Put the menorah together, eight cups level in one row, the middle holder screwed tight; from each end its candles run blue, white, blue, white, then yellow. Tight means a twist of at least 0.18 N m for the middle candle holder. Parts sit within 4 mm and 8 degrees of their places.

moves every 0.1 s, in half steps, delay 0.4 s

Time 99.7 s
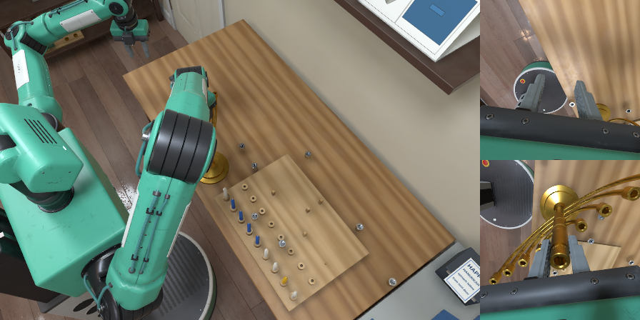C561 R463723400500600500582500558025e468617322 L407719475500600500600500498044e320697471

hold
hold
hold
R500496498500500500514
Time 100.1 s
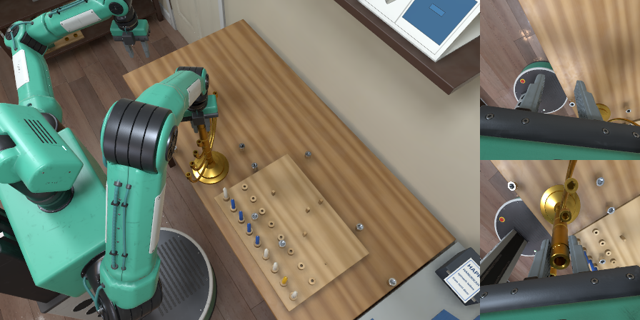C561 R463723400500600499600500506025e455614325 L407719475500600500600500498044e320697471

R500496498500500500512
hold
hold
R499500494500494500500
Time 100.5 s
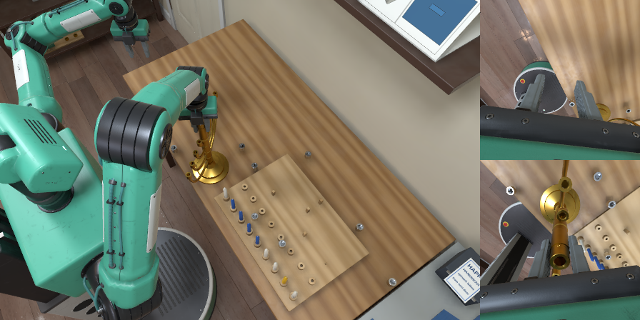C561 R463723400500600499600500504030e454614325 L407719475500600500600500498044e320697471

R499500494500458500500
R499500496502416500500
R500500498502396500500
R499498496500394500500
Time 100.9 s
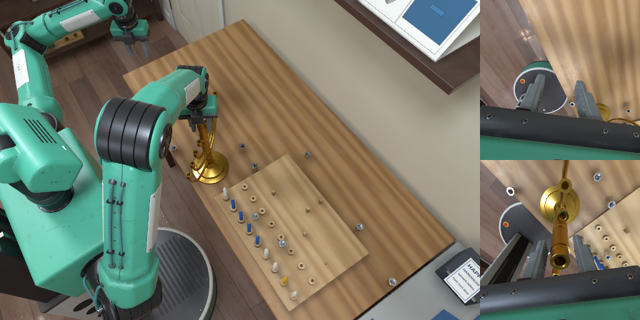C561 R463723400500600499600500506037e454614325 L407719475500600500600500498044e320697471

R499498496500394500500
R500498498500392500500
R500498498500394500500
R499498496500394502500
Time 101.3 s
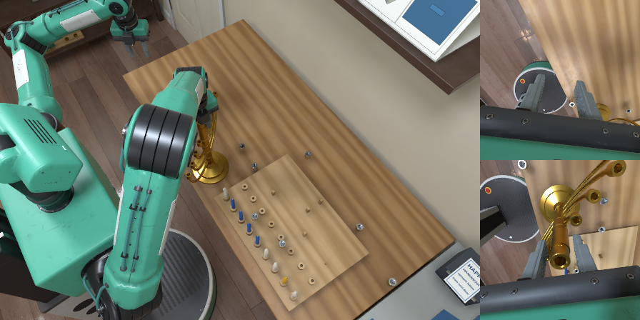C561 R463723400500600500564500577037e468617322 L407719475500600500600500498044e320697471

R499498496500394502500
R499498496502392500500
R498500498502394500500e549542502
R497500496500394500500
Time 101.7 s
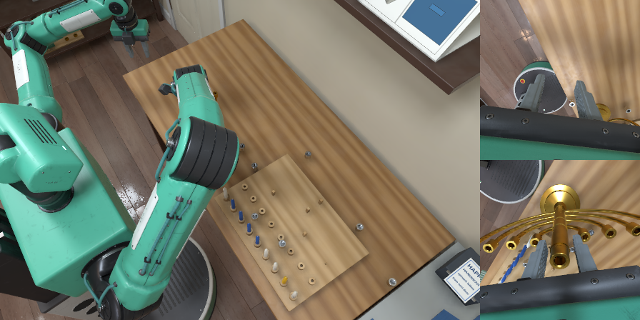C561 R463723400500600500487500599037e484624320 L407719475500600500600500498044e320697471

R500498498500394500500
R500498498500392502500
R499498496500392502500e537544505
R499500496500394500500
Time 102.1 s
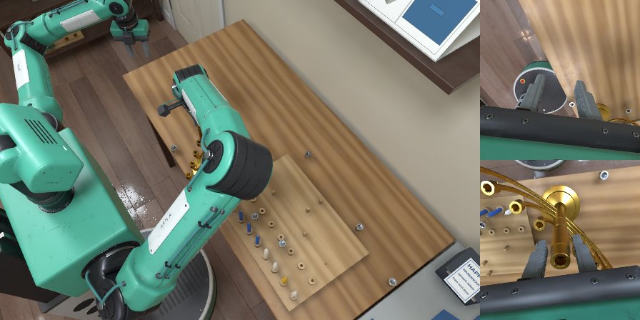C561 R463723400500600500419500558037e495634320 L407719475500600500600500498044e320697471

R497498496500394500500
R497500496500392500500
R499500496502392502500e523540507
R501500496500394502500
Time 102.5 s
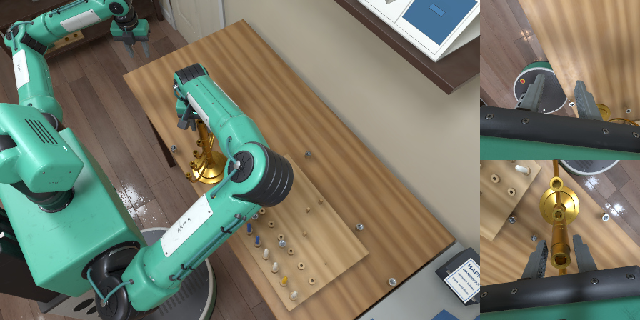C561 R463723400499600499400499491037e504643320 L407719475500600500600500498044e320697471

R499498496500394500500
R498498498500394500500
R500500498500392500500e515536508
R499500496500392500500
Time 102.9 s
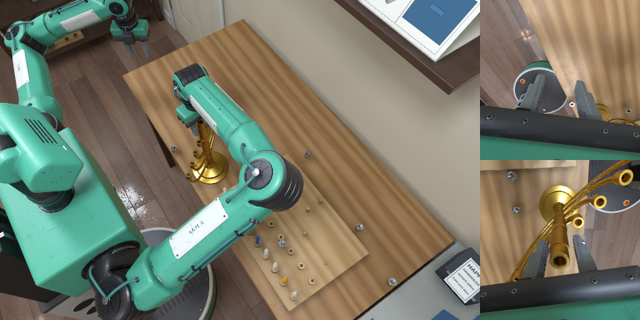C561 R463723400499600499439499421037e510652321 L407719475500600500600500498044e320697471

R497498496500392502500
R499498496500398502500e511532507
R499498496500436500500
R499498496500476500500
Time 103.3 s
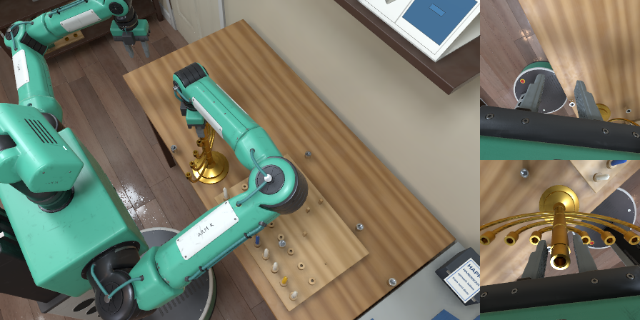C561 R463723400500600499517499401037e513660322 L407719475500600500600500498044e320697471

hold
R500498498500500500476
hold
hold
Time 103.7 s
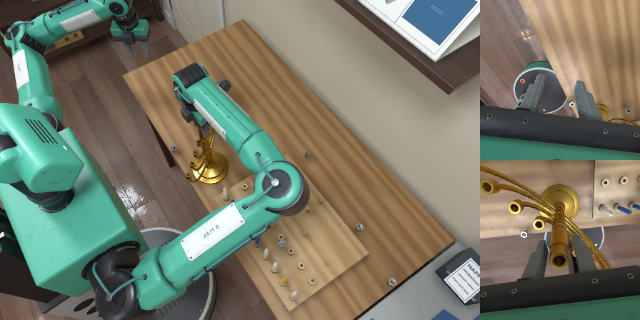C561 R463723400500600499562499421037e515665323 L407719475500600500600500498044e320697471

hold
R499498496502506500500
R499498496500540498500
R499498496500580498500
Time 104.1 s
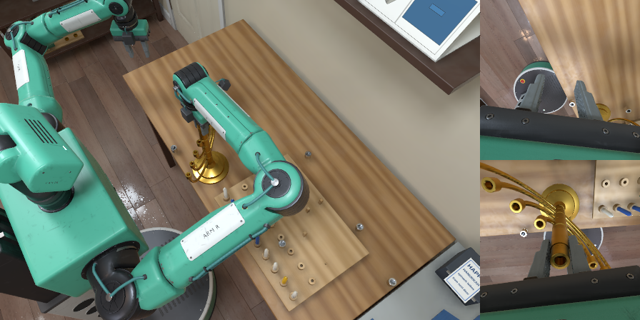C561 R463723400500600499562499422025e515665323 L407719475500600500600500498044e320697471

R499498496500598498500e488470498
R499498496500602498500
R499498496500602498500
R499498496500602500500e482464498
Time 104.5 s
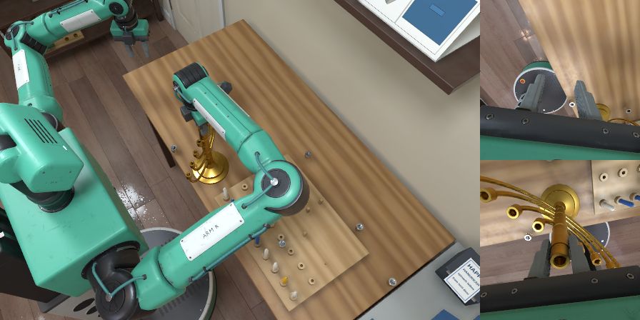C561 R463723400499600499526499403025e514662323 L407719475500600500600500498044e320697471

R499498496498600500500
R499498496498600498500
R499498496498602498500e476464499
R499498496500602500500
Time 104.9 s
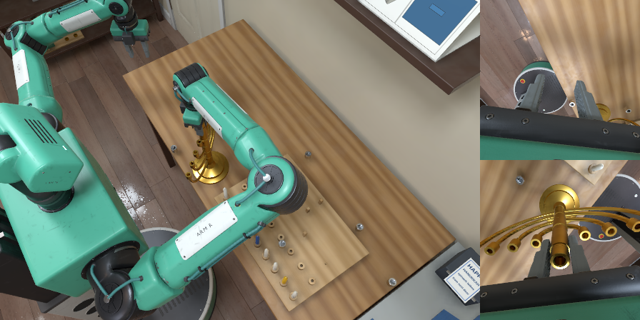C561 R463723400499600500451499413025e511655321 L407719475500600500600500498044e320697471

R499498496500602500500
R499498496498602500500e470460502
R499498496498602500500
R499498496500602498500
